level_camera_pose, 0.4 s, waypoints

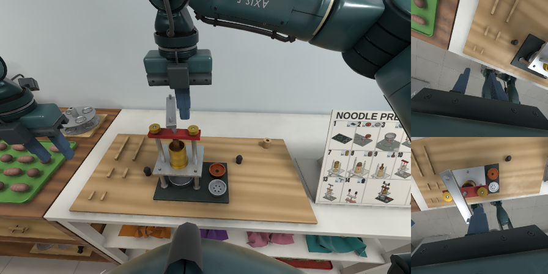R -45 211 305, 0 100 0, 100 0 4, 0. L -343 295 259, 0 100 1, 99 0 12, 42. Base. Camera 538, 0 68 73, 100 0 0
R489553326500600500600500504000 L414574315500600501599500512042 B500500500

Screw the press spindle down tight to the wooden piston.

R482548332500600500600500504040
